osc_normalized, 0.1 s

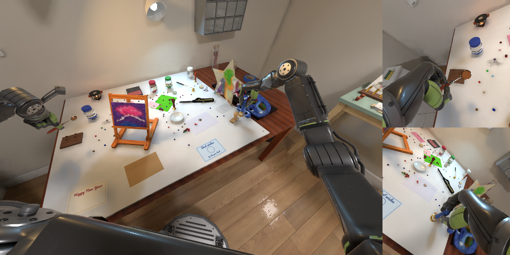R 644 -155 207, 1 0 -100, 68 74 1, 6, tips 15 35 124, 24 57 125, 6 56 126, -10 43 56, -22 42 51. L 374 657 167, 4 -1 -100, -32 -95 0, 0, tips 18 -35 106, 19 -53 108, 6 -45 63, -10 -43 56, -22 -42 51. Base. Head 10 48. Camera 100 16 592, 66 11 -74, 17 -98 0

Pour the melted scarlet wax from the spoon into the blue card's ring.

[0.000, 0.000, 0.000, 0.000, 0.000, 0.000, 1.00, 0.000, 0.000, 0.000, 0.000, 0.000, 0.000, 0.000, 0.000, 0.000, 0.000, 0.000, 0.000, 0.000, 0.000, 0.000, -0.059, -0.080, 0.000, 0.000, 0.000, 0.000, 1.00, 0.000, 0.000, 0.000, 0.000, 0.000, 0.000, 0.000, 0.000, 0.000, 0.000, 0.000, 0.000, 0.000, 0.000, 0.000, 0.000, 0.000, 0.000, 0.000, 0.000]
